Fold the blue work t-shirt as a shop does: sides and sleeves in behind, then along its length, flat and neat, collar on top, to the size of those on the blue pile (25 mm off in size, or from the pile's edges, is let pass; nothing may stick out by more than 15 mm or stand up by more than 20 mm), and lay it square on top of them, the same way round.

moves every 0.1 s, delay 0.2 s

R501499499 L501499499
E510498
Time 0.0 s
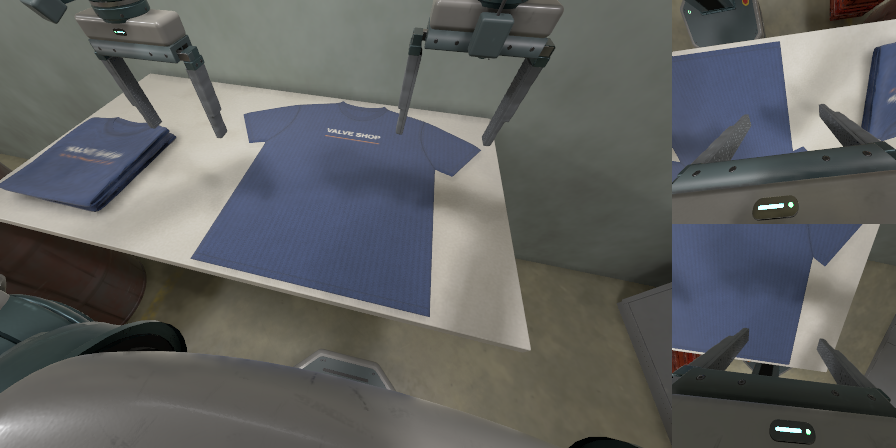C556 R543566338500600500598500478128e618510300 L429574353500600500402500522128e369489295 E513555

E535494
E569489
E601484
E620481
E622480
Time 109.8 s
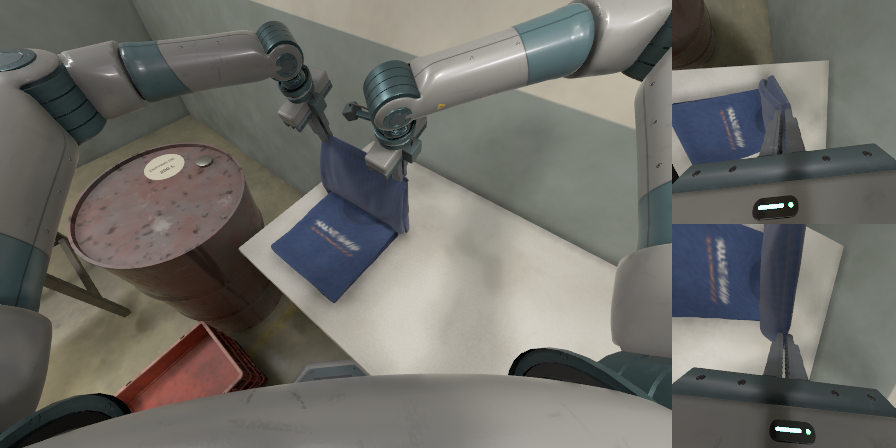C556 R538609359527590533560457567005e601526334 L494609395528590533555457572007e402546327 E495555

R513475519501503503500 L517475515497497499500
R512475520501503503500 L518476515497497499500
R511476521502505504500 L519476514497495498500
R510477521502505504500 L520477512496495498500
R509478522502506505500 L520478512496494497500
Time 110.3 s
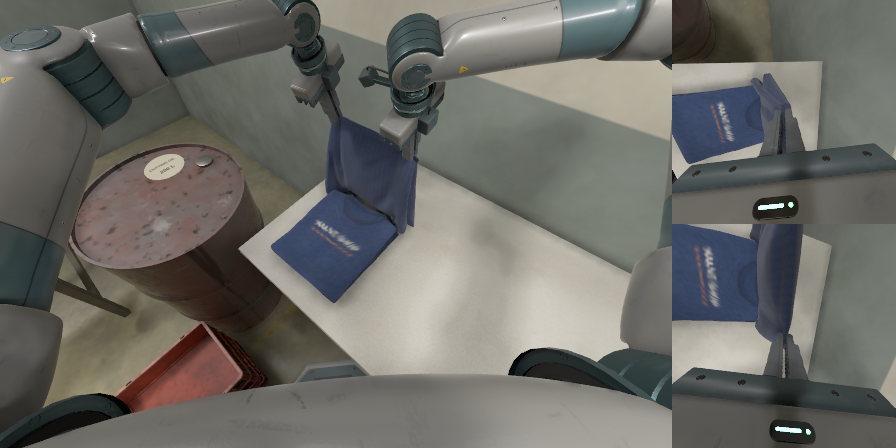C556 R543600367525591532564459565005e608523329 L501600402527591530552460575007e412541331 E495555

R508479522502506505500 L520478511496494497500
R508479521503506505500 L520479511496494497500
R508480521503506505500e505495495 L520480510496494497500
R507480520503505505500 L519481510496494497500
R506481520502506505500 L519481509496494497500
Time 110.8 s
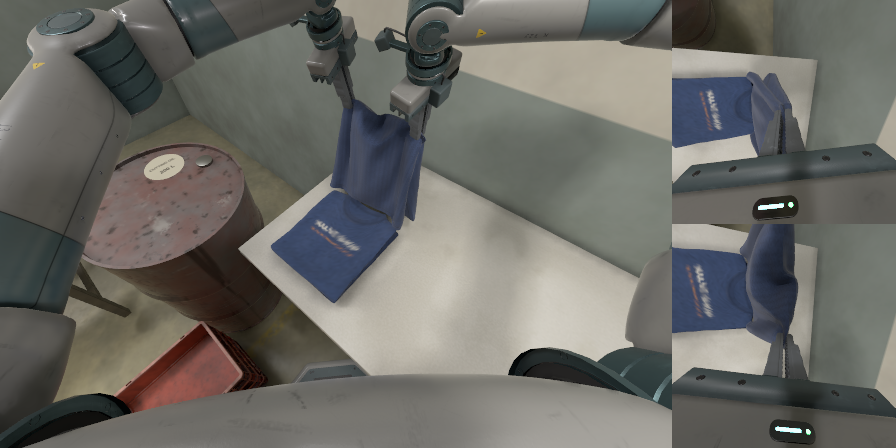C556 R547592376521592532572463559005e612521326 L509592407528592526545463581006e425538333 E495555

R503483521502506505500 L519483507496494497500
R501485521502506505500 L520486505496494497500
R500487521503506506500 L521488503495494497500
R500488519503506506500 L520488503495494497500
R500489518503506506500 L518489502495494498500
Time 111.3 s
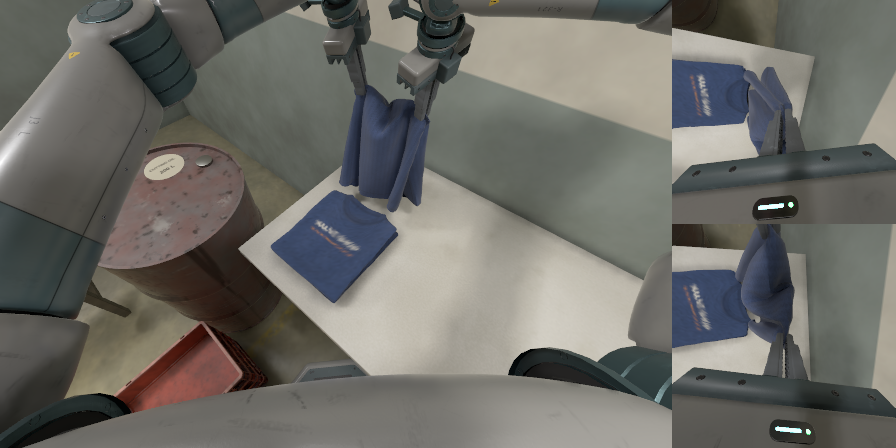C556 R549585385517593533579467552005e613519325 L517586411530593523537467587006e438535333 E495555

R500490517502506505500 L517489502496494498500
R499490515502505505500 L515490501496495498500
R498491513502504504500 L513491500497495498500
R498493509 L508494499
R499496504501502501500 L504496498499498499500
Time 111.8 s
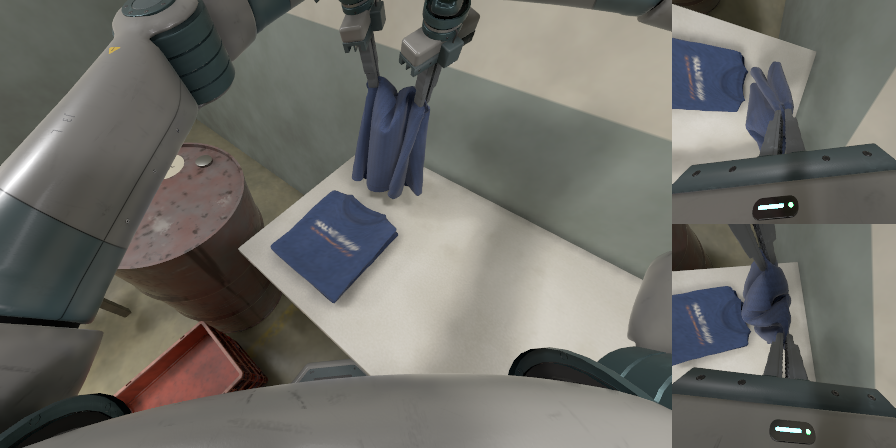C556 R549582392513593534585472545005e613520325 L524582413531593519529472591006e451534332 E495555

hold
hold
hold
hold
hold
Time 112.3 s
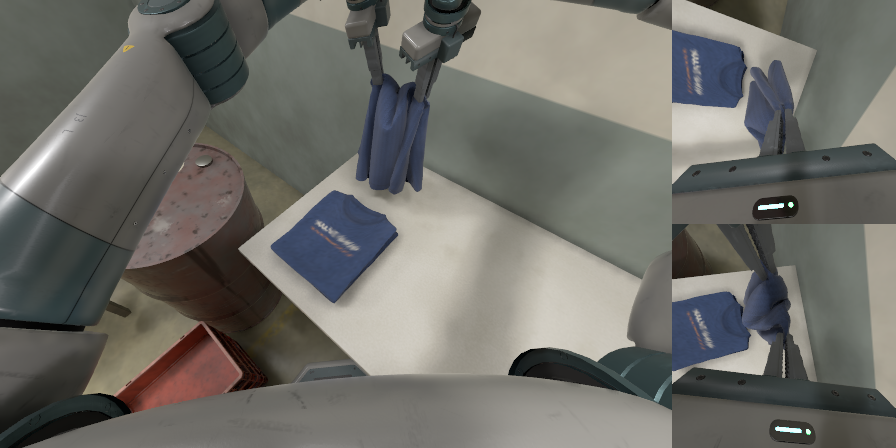C556 R549581394512593535586472543005e613520325 L526581413532593518527473592006e456533331 E495555

hold
R497498498 L497499496
hold
hold
hold
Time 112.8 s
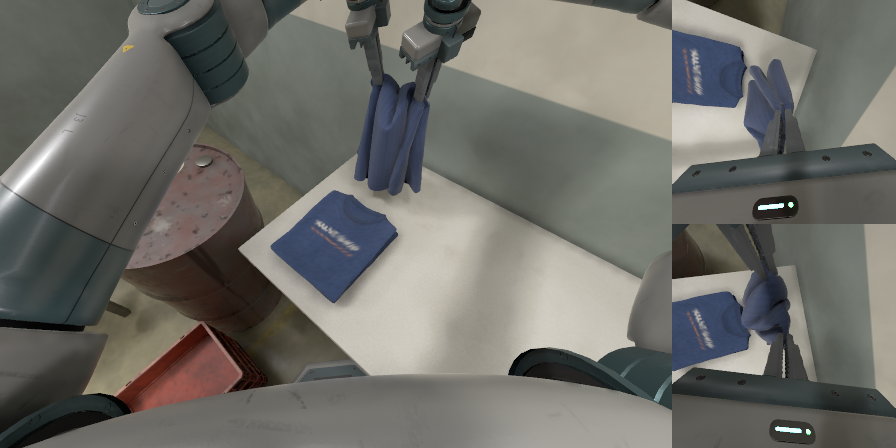C556 R549581394512593535586472543005e613520325 L526581413532593518527473592006e456533331 E495555

L498498497
hold
hold
hold
hold
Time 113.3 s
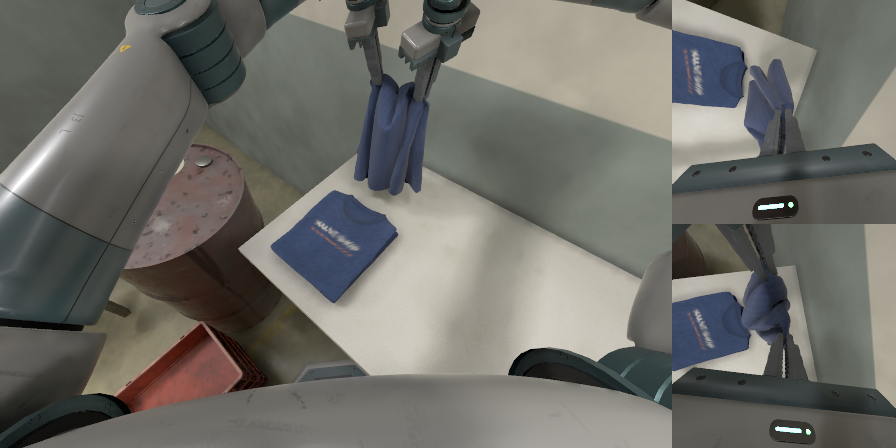C556 R549581394512593535586472543005e613520325 L526581413532593518527473592006e455533332 E495555

L498499497
hold
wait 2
B498498495
B493495486
R500498498500500501500 B487492474
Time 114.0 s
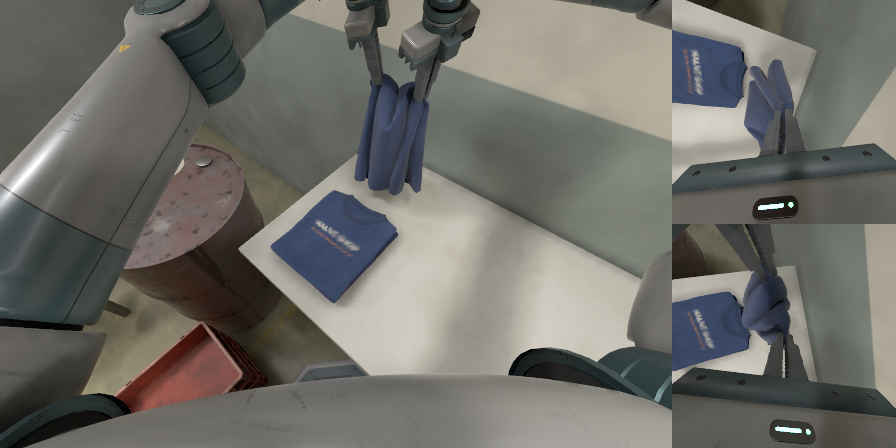C556 R549581394512593535586472543005e613520325 L526581413532593518527473592006e455533332 E495555

L503497494500500500500 B482488463
B477485453
B472482444
B468480435
B465478428
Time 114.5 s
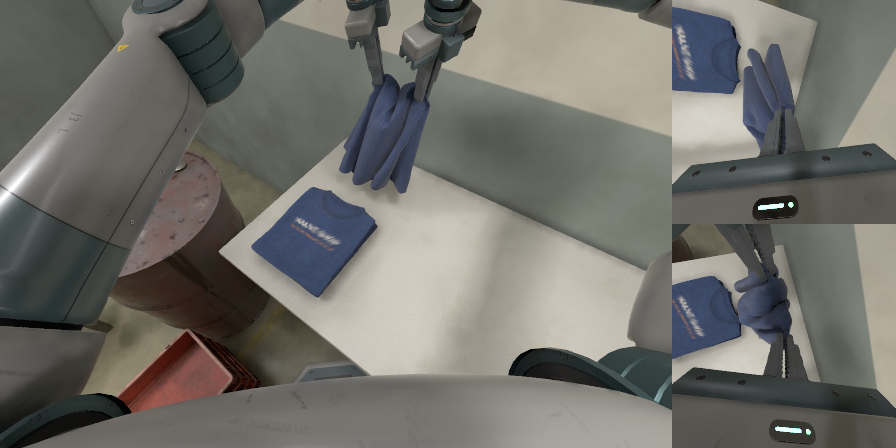C556 R549581393512593535586473543005e614519324 L526581412532593518527473592006e456533331 E495555

B462476423
B460475420
B460475418
B460476418
B460476419
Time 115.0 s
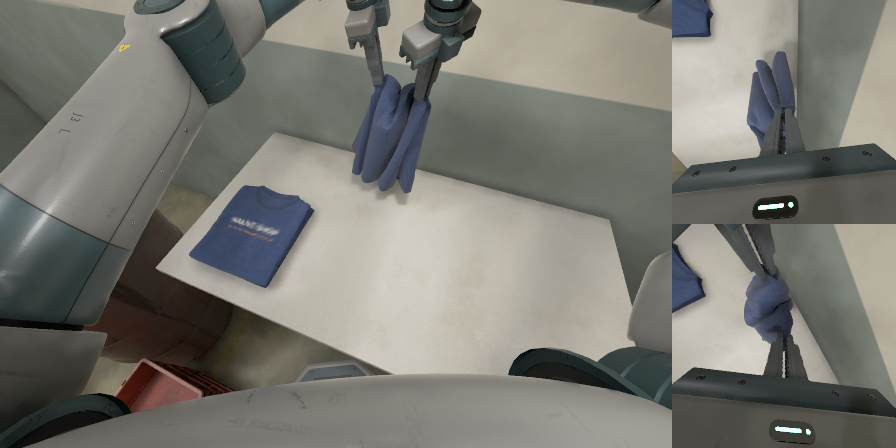C556 R549581394512593534586473544005e613520324 L526581412532593517527473593006e455533331 E495555

B462477423
B465478428
B468480434
B471482441
L497499498 B476485451
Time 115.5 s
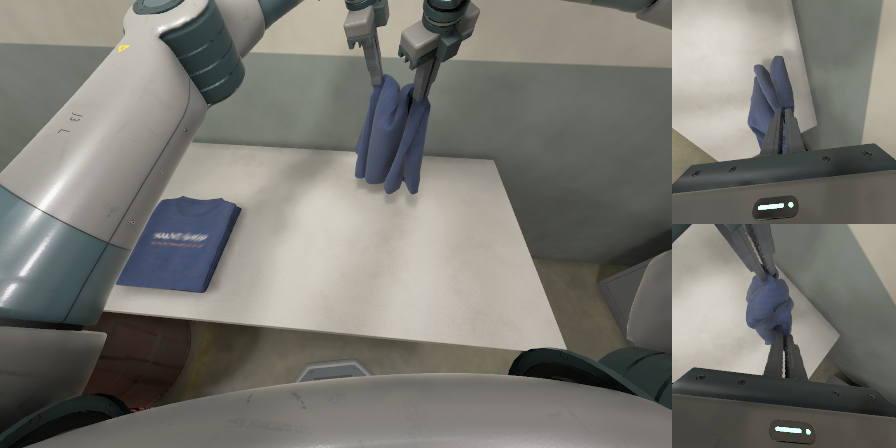C556 R548581394511593535586473543005e612520325 L525581413532593518527473593006e454533332 E495555

B482487461
B487491472
B492495484
hold
hold
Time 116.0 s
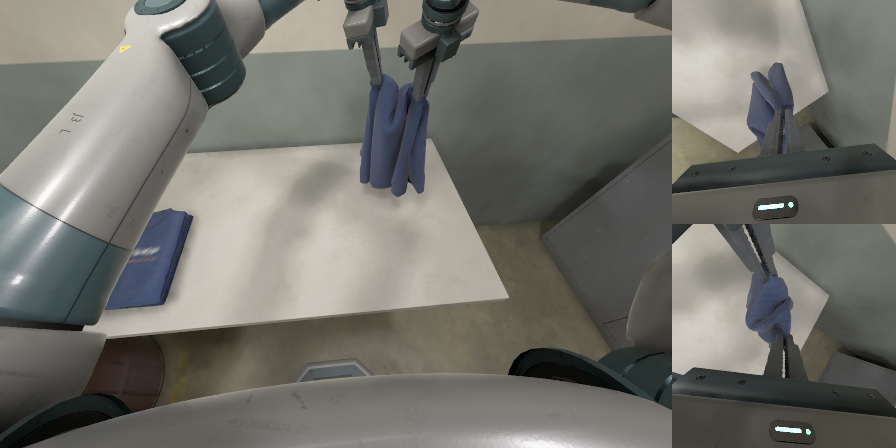C556 R548581395511593535586473543005e611520326 L525581413531593518527473593006e454533332 E495555

hold
hold
hold
R501498497 L500498496
hold
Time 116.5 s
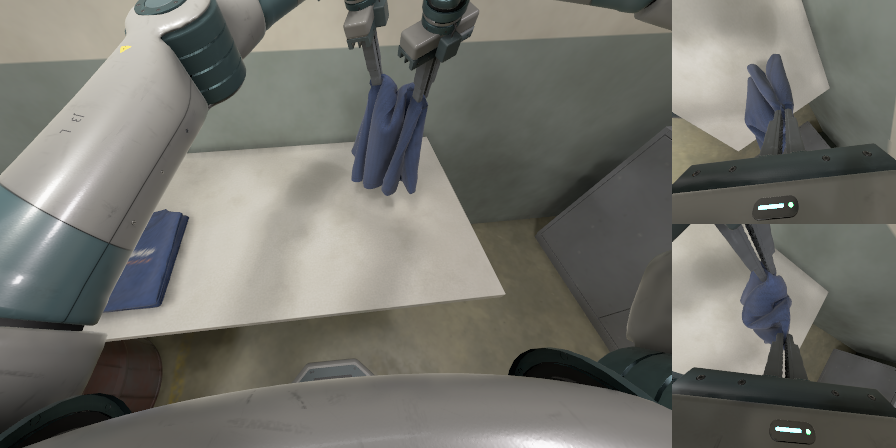C556 R549581394512593534586473544005e613520325 L526581413532593518527473593006e456533331 E495555

hold
hold
hold
hold
hold
